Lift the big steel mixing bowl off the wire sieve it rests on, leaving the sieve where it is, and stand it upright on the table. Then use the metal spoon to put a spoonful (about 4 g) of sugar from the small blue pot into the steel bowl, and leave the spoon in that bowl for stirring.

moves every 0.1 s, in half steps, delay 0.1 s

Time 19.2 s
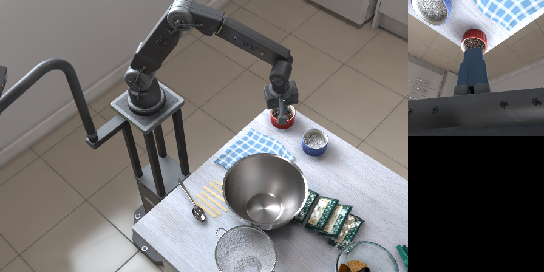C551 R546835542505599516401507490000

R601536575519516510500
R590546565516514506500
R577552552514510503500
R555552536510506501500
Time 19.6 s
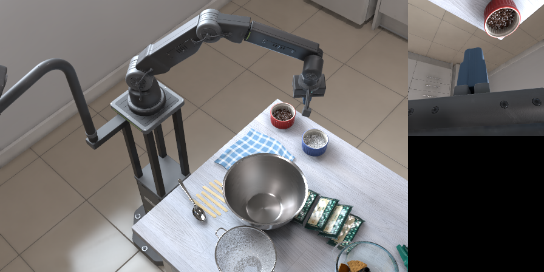C551 R566843557500596526400500501000

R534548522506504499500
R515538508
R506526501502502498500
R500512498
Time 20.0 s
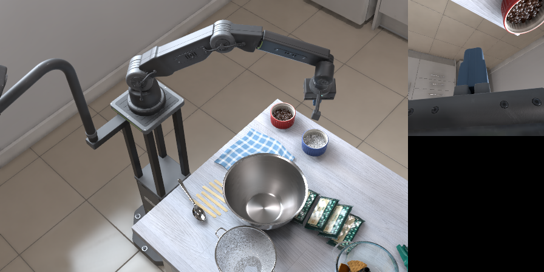C551 R572852561500595530400499504000

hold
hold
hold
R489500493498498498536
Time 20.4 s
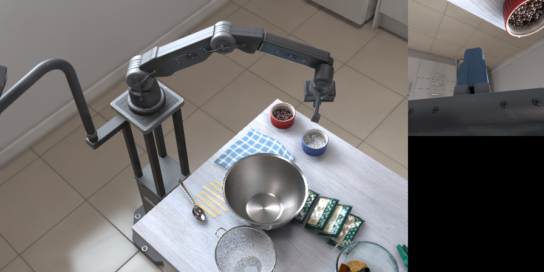C551 R572853561501595530400500504000

R474502483498496496500
R453502471497494494500
R432504459493490489500
R413502447489488485500
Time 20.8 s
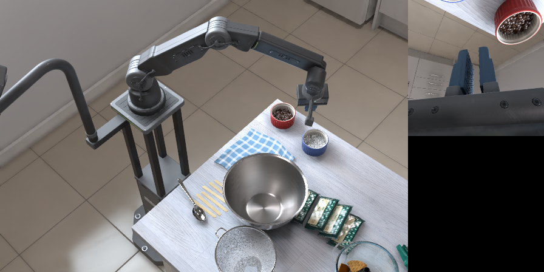C551 R563854555505596528400505499021

R402500438488486483500
R398500433484484480500
R396502435482484480500
R394500435478486480500
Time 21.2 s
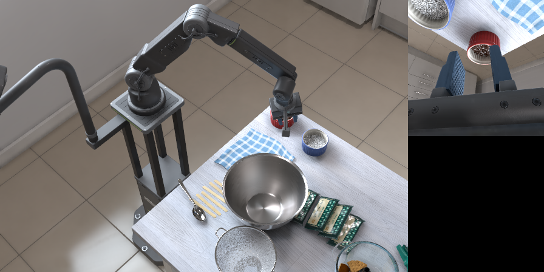C551 R541854542516597518403519487036

R394496435476486479500
R396496435472488481500
R398500435470490483500
R396500433467490485500
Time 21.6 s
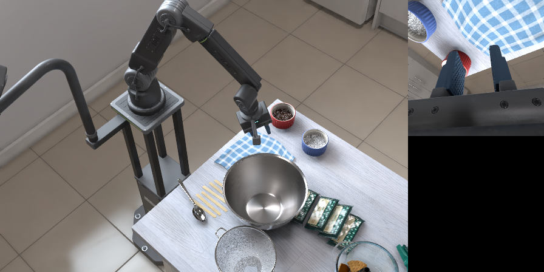C551 R519853528530595501408529474036

R394498431465492486500
R393500429463494490500
R396504431462496494500
R421508448470498497500
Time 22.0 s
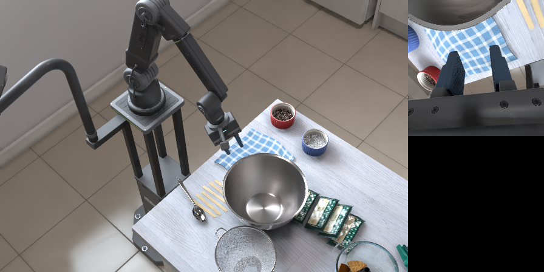C551 R497853514538590479412528461036

R449512465482500500500
R463514472488500503500
R460514474487500505500
R462514476490500503500
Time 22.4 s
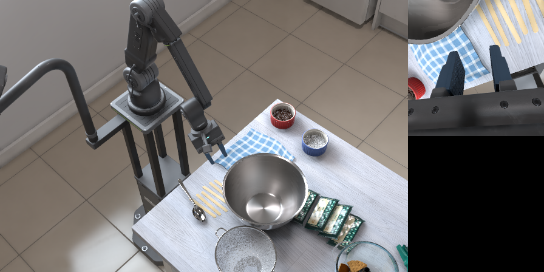C551 R487855508537587468412522458036

R460516474490500503500
R440530462485502509500
R419546450480502514500
R419558450480502516500
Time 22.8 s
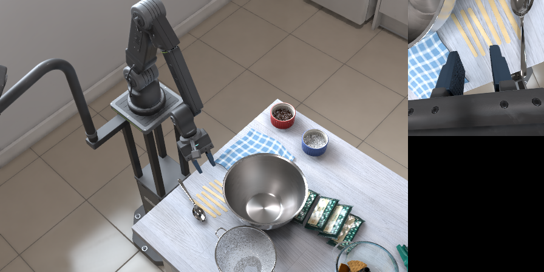C551 R475861500532585459411512457036

R432564459484502517500
R452560473489502513500
R471552485493502507500
R487536493
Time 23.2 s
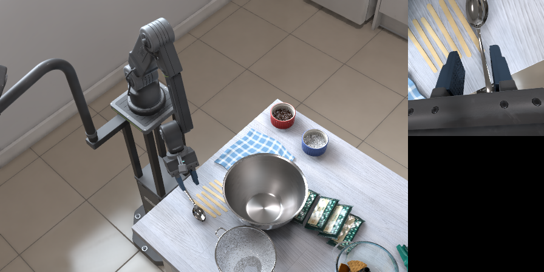C551 R464873494524584451410501457036

R496522498
R500512500
hold
hold
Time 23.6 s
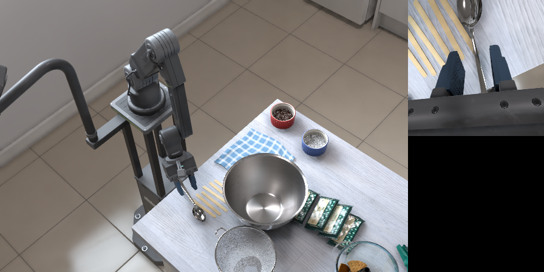C551 R464877493523584451410500457036

hold
R500512500500500500495
R498524500
R500534502
R502538502500500500496
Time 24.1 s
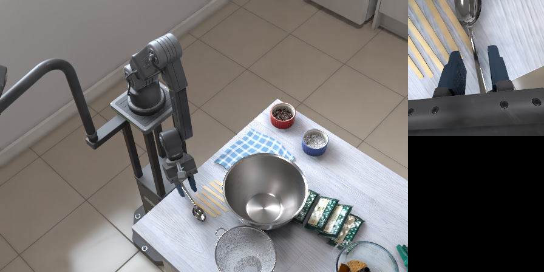C551 R464881493523584451410500457031

R502530500
R500518500
hold
hold
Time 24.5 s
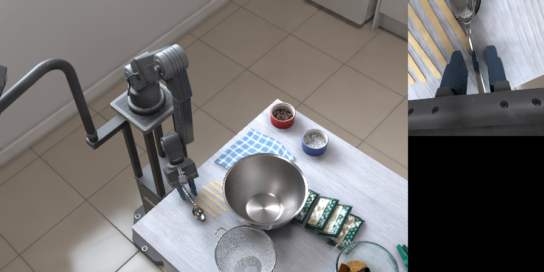C551 R464886493523584451410500457028

hold
R500500500500500500495
hold
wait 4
R500500500500500500495
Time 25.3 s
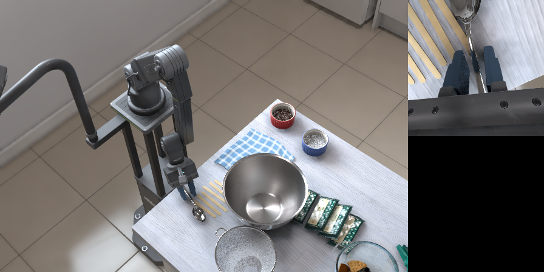C551 R464886493523584451410500457023

hold
R500500500500500500495
hold
R500500500500500500496
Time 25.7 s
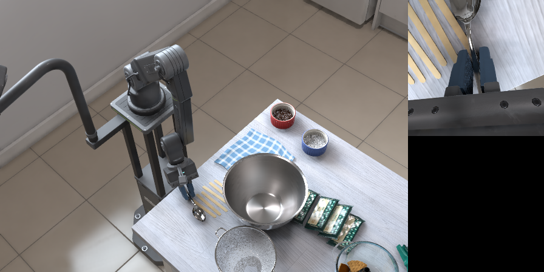C551 R464885493523584451410500457013

hold
R500500500500500500497
hold
hold
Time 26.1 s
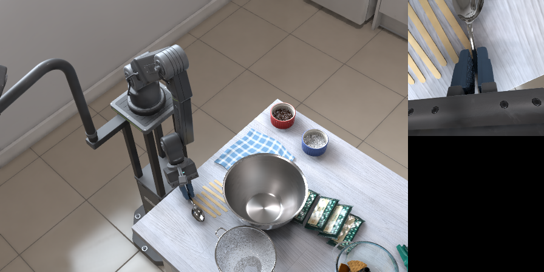C551 R464886493523584451410500457009

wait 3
R500490500
R500476500
R500458498
R502448496
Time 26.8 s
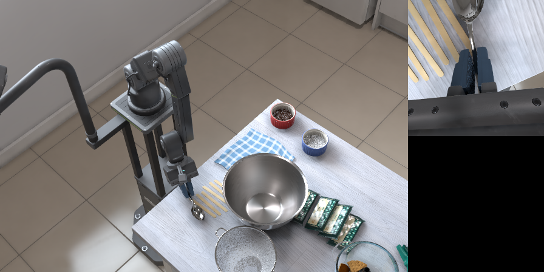C551 R464881493523584451410500457009

R504454496
R504468498
R502484498
hold
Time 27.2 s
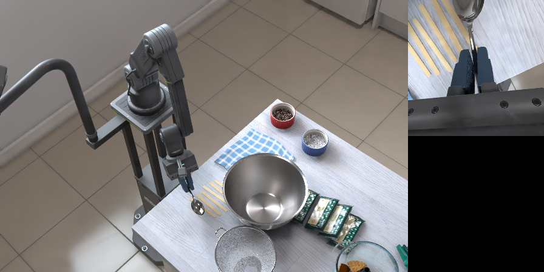C551 R465873493523584451410500457009

R500498500
hold
R500500500
R504494498
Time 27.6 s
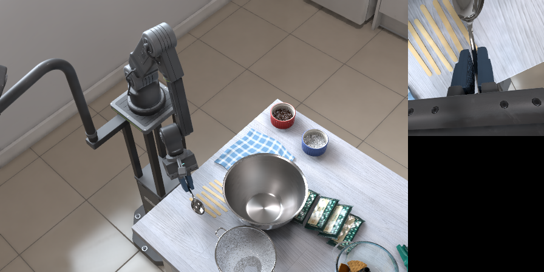C551 R465873493523584451410500457009

R508480499498502496500
R518456500497502490500
R528430499498502484500
R542410500498504480500
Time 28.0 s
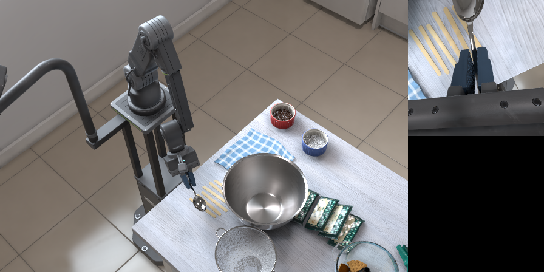C551 R468864493528581449409506458009

R556400508498504476500
R566404519505502474500
R577420534513500475500
R588438549520498478500
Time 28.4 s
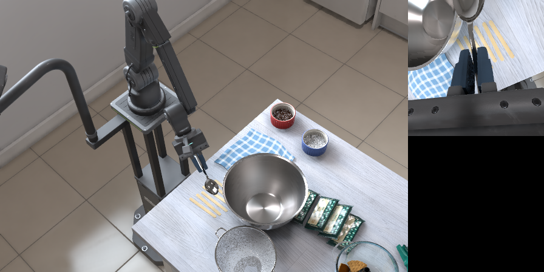C551 R482845497541577452411523461009

R600456564528498483500
R609468573533498487500
R611474578537500492500
R611480580539502496500
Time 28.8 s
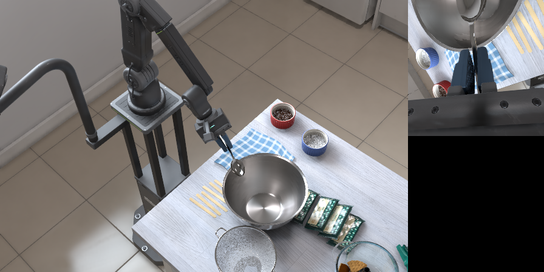C551 R503837511549582470414540468003

R611488580542506502495
R611496580543508508500
R609502577543512512500
R609506577541514514500
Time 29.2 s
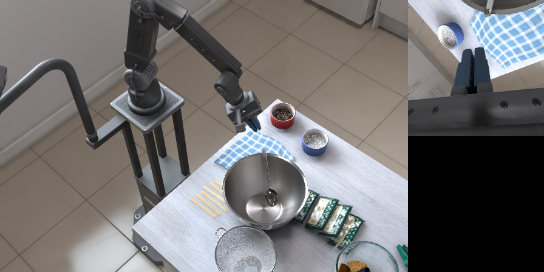C551 R526835527544589493411543486003

R609506577539516516500
R607510577536518518500
R607516577532520519500
R605524577528520519500
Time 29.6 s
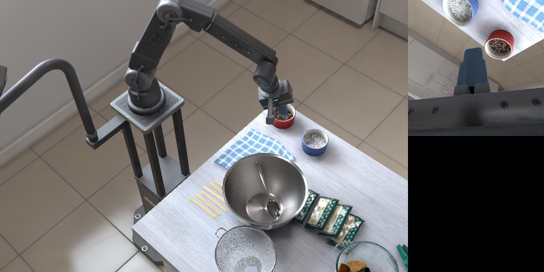C551 R549837543533594512406532508000

R603530573524520517500
R594538564521520514500
R579544552517518512500
R560548540511516507500
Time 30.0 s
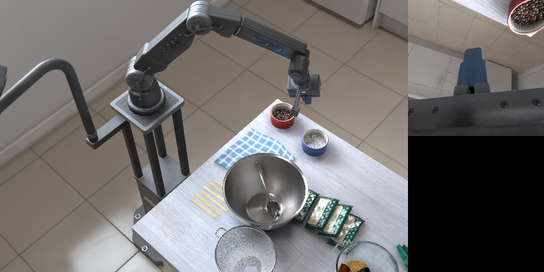C551 R568843557524594522405519526000

R540550526508510503500
R523544512504506500500
R510532503502502500500
R504520500
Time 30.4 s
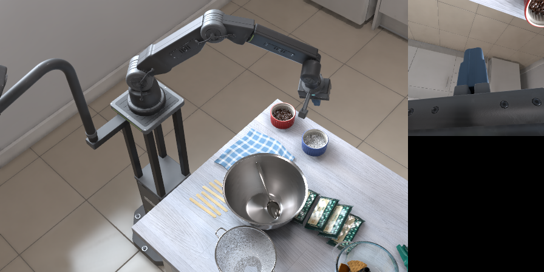C551 R574851561524594524406516531000

hold
hold
hold
R491496489498498500532
R480492476498494500500
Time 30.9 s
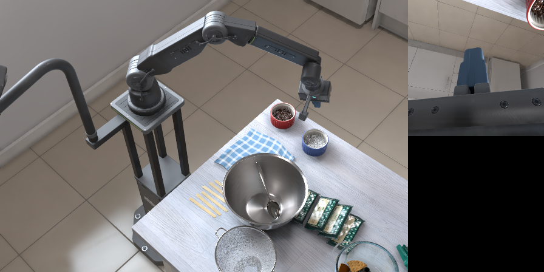C551 R574853561524594524406516531000

R464484454496490500500
R448480434494488499500
R436476417494484497500
R425480408492480497500
